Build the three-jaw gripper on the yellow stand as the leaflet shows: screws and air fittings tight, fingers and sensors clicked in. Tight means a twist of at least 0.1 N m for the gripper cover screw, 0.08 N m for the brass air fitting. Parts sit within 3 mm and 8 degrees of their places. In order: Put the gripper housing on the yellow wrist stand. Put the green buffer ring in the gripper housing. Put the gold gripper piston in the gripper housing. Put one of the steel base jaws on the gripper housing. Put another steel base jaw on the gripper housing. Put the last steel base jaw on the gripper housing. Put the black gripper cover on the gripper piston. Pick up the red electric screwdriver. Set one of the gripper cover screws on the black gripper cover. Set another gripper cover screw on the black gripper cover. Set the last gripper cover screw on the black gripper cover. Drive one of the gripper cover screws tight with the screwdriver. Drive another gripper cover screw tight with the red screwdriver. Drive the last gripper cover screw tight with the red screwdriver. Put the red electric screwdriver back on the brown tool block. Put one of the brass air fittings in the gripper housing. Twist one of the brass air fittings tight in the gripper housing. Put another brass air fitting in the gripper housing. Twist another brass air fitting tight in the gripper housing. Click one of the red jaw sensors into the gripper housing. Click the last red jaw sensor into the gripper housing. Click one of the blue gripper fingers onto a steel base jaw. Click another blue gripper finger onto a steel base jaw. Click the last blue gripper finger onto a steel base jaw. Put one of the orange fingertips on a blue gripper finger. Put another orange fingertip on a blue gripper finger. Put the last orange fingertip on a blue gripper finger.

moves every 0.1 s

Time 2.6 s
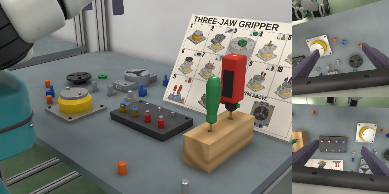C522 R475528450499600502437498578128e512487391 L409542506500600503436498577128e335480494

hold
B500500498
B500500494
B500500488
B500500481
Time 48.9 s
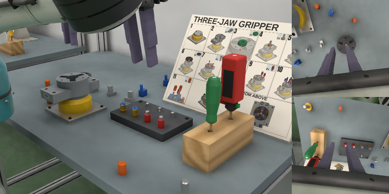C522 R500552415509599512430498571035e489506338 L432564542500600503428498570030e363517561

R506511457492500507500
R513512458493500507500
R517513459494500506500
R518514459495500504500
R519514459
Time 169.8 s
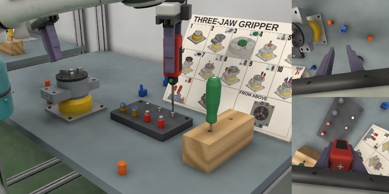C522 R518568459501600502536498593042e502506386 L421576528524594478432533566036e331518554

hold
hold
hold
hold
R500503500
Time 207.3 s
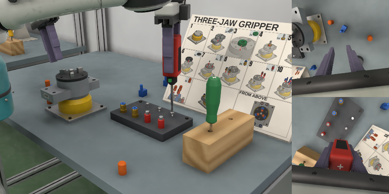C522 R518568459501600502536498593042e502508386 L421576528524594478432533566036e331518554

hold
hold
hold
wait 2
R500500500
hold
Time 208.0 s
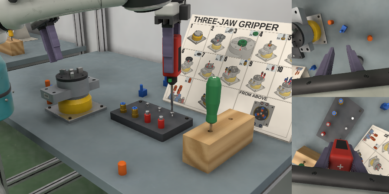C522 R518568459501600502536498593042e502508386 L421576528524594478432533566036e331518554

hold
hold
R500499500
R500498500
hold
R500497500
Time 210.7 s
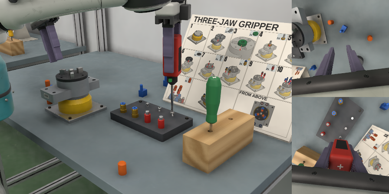C522 R518568459501600502536498593042e502508386 L421576528524594478432533566036e331518554

R500500500
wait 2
R500499500
R500498500
hold
R500497501
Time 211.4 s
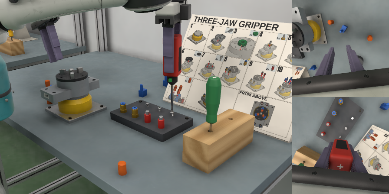C522 R518567459501600501536498593042e502508386 L421576528524594478432533566036e331518554

R501497501
hold
R501499500
R501499500
hold
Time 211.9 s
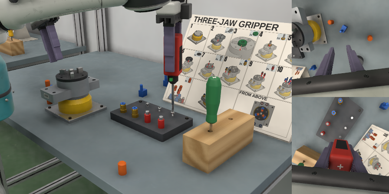C522 R518567459501600502536498593042e502508387 L421576528524594478432533566036e331518554

hold
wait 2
R500500500
R500501500
R500501499
R500501500
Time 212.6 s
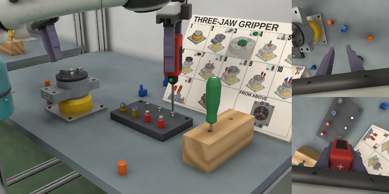C522 R518567459501600501536498593042e502508387 L421576528524594478432533566036e331518554

R500501500
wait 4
R500501500
hold
hold
R500500500
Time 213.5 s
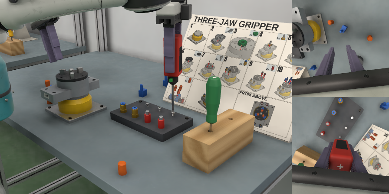C522 R518567459501600502536498593042e502508387 L421576528524594478432533566036e331518554

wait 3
R500499500
hold
R500498500
hold
R500498500
R501498500
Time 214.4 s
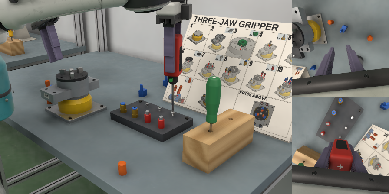C522 R518567459501600502536498593042e502508387 L421576528524594478432533566036e331518554

hold
hold
hold
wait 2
R500499499
R500500499
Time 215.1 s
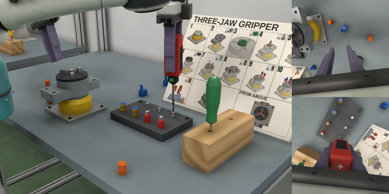C522 R519567459501600502536498593042e502508387 L421576528524594478432533566036e331518554

R500501500
R500501500
R500501500
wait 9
R500500500
hold
hold
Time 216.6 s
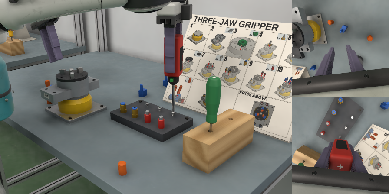C522 R519568459501600502536498593042e502508386 L421576528524594478432533566036e331518554

R500499500
R500498500
R500497500
hold
hold
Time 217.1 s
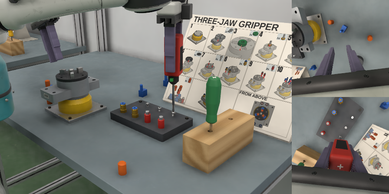C522 R519567459501600501536498593042e502508386 L421576528524594478432533566036e331518554

R500498499
hold
R501499499
hold
R500499500
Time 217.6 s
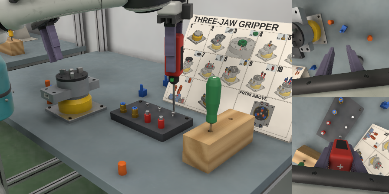C522 R519567459501600502536498593042e502508386 L421576528524594478432533566036e331518554

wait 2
R500500500
R500501500
R500501500
R500501500
R500501500
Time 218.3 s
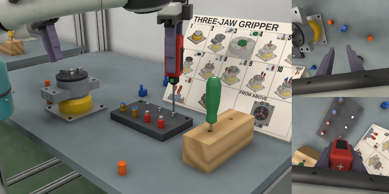C522 R519568459501600502536498593042e502508386 L421576528524594478432533566036e331518554

R500502500
hold
R500501500
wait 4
R500500500
hold
hold
hold
R500499500
R500498500
hold
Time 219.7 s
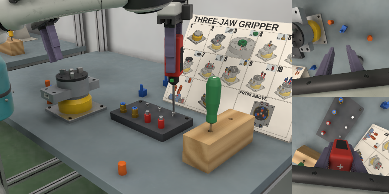C522 R519567459501600502536498593042e502508386 L421576528524594478432533566036e331518554

R500497500
R500497499
hold
R500499499
hold
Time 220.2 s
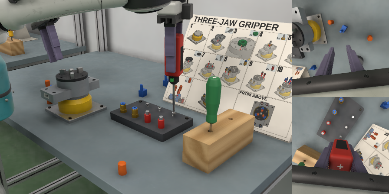C522 R519567458501600502536498593042e502508386 L421576528524594478432533566036e331518554

hold
hold
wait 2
R499500500
R499501500
R500501499
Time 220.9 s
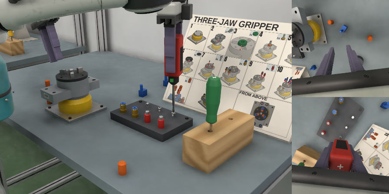C522 R519567458501600502536498593042e502509386 L421576528524594478432533566036e331518554

R500501499
hold
R500501500
hold
hold
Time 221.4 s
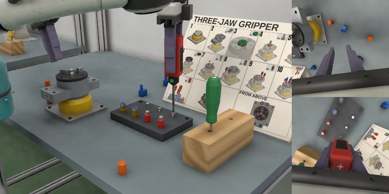C522 R519568458501600502536498593042e502509386 L421576528524594478432533566036e331518554

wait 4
R500500500
hold
hold
hold
R500499500
R500498500
hold
R500497499
hold
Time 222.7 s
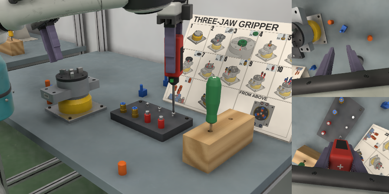C522 R519567458501600501536498593042e502509386 L421576528524594478432533566036e331518554

hold
R499499500
hold
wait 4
R500500499
R500501499
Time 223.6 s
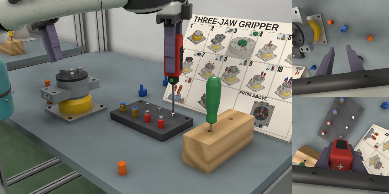C522 R519567458501600502536498593042e502509385 L421576528524594478432533566036e331518554

R500501500
R500501500
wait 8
R500500500
hold
hold
hold
R500499500
hold
R500498500
hold
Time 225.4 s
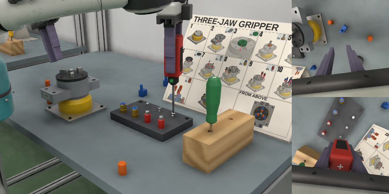C522 R519567458501600502536498593042e502509385 L421576528524594478432533566036e331518554

R499498500
hold
R499498500
hold
R499499500
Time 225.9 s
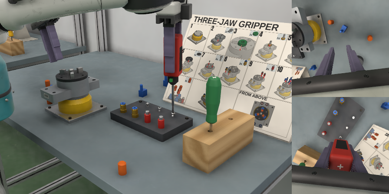C522 R518567458501600501536498593042e502508385 L421576528524594478432533566036e331518554

hold
hold
hold
R500500500
R500501500
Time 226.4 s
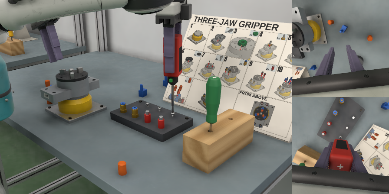C522 R518567458501600502536498593042e502509385 L421576528524594478432533566036e331518554

R500501500
R500501500
hold
hold
hold
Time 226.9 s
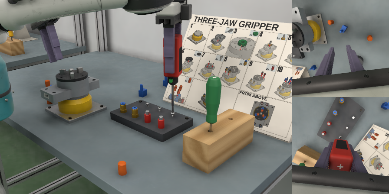C522 R518567458501600502536498593042e502509385 L421576528524594478432533566036e331518554

hold
hold
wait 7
R500499500
hold
R500498500
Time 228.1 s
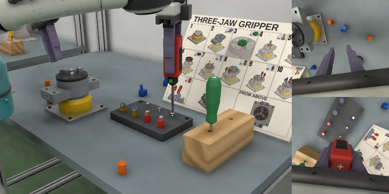C522 R518567458501600502536498593042e502509385 L421576528524594478432533566036e331518554

hold
R499498501
hold
R499498501
R499498500
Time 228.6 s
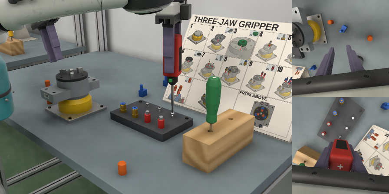C522 R518567458501600501536498593042e502509386 L421576528524594478432533566036e331518554

hold
hold
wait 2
R500500500
R500501500
R500502500
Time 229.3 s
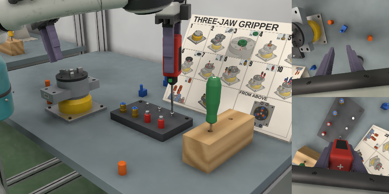C522 R518567458501600502536498593042e502509385 L421576528524594478432533566036e331518554

hold
R500502500
hold
R500501499
hold
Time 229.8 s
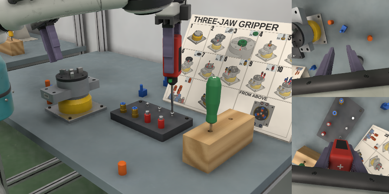C522 R518568458501600502536498593042e502509385 L421576528524594478432533566036e331518554

hold
hold
hold
R500500500
hold
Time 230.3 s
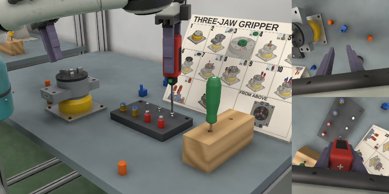C522 R518568458501600502536498593042e502509385 L421576528524594478432533566036e331518554

hold
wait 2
R500499500
hold
R500498500
R500497501
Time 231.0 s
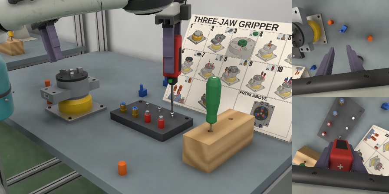C522 R518567458501600502536498593042e502509385 L421576528524594478432533566036e331518554

hold
R499498501
R499499501
hold
hold
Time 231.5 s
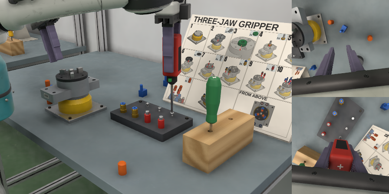C522 R518567459501600502536498593042e502509386 L421576528524594478432533566036e331518554

hold
hold
hold
R500500500
R500501500
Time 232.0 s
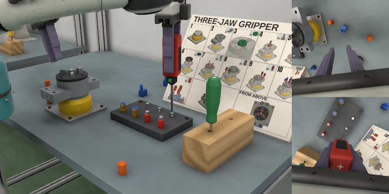C522 R518567459501600502536498593042e502509386 L421576528524594478432533566036e331518554

R500501500
R499501500
hold
hold
hold
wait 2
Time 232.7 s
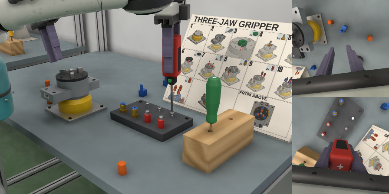C522 R517568459501600502536498593042e502509386 L421576528524594478432533566036e331518554

hold
R500500500
hold
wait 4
R500499500
hold
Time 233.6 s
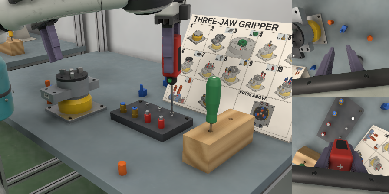C522 R517567459501600502536498593042e502509386 L421576528524594478432533566036e331518554

R500498500
R500497500
hold
hold
hold
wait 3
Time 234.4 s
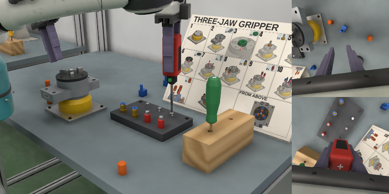C522 R518567459501600502536498593042e502509386 L421576528524594478432533566036e331518554

hold
hold
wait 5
R500498499
R501498499
R501498500
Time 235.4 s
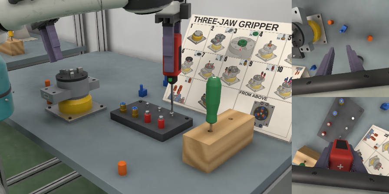C522 R518567458501600502536498593042e502509386 L421576528524594478432533566036e331518554

R501499500
R501499501
hold
hold
R499500500
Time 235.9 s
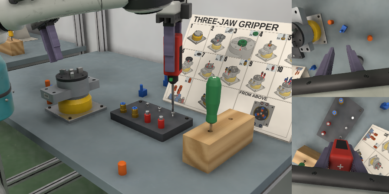C522 R518567459501600502536498593042e502509386 L421576528524594478432533566036e331518554

hold
R500500500
hold
hold
R500499500
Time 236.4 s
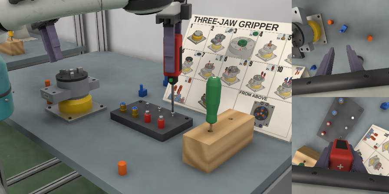C522 R518567459501600502536498593042e502509386 L421576528524594478432533566036e331518554

hold
hold
hold
hold
R500501500
R500502500
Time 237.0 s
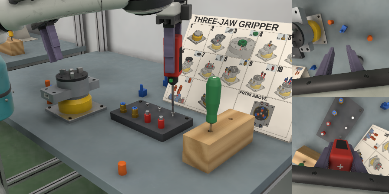C522 R518568459501600502536498593042e502509386 L421576528524594478432533566036e331518554

R500502500
hold
hold
hold
hold
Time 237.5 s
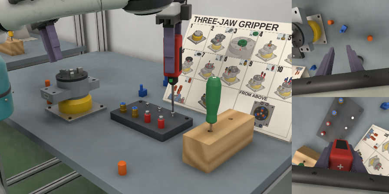C522 R518568459501600502536498593042e502509386 L421576528524594478432533566036e331518554

hold
hold
hold
hold
hold
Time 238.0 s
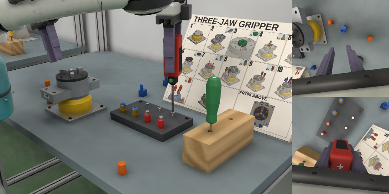C522 R518568459501600502536498593042e502509386 L421576528524594478432533566036e331518554

R500502499
hold
hold
hold
R500500500
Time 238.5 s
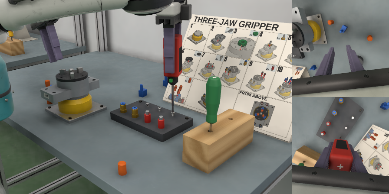C522 R518568459501600502536498593042e502509386 L421576528524594478432533566036e331518554

R500498500
R500495500
R499492500
R499492501
R499493500
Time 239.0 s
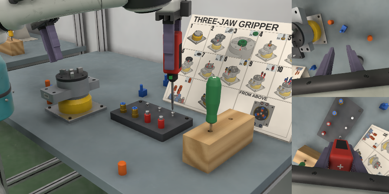C522 R518565459501600502536498593042e502508386 L421576528524594478432533566036e331518554

R500493500
R500493500
R500493500
R501494500
R501496500
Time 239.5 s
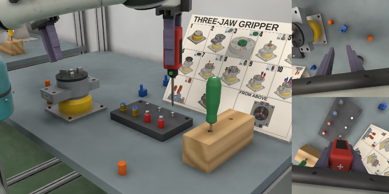C522 R518562459501600502536498593042e502507387 L421576528524594478432533566036e331518554

R500497500
hold
hold
hold
R500502500
R500504499
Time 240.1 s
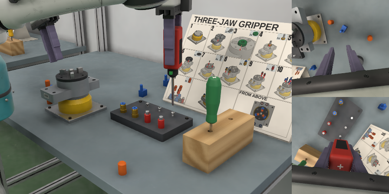C522 R518563459501600502536498593042e502507387 L421576528524594478432533566036e331518554

R499506499
R499506500
R500506501
R500506501
R500505500
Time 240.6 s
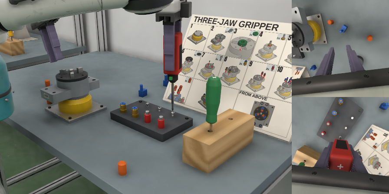C522 R518566459501600501536498593042e502509386 L421576528524594478432533566036e331518554

R500504499
hold
hold
hold
R500500500
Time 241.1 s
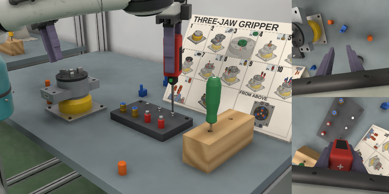C522 R518567459501600502536498593042e502509386 L421576528524594478432533566036e331518554

R500501500
R500502500
R500503500
R500504500
hold
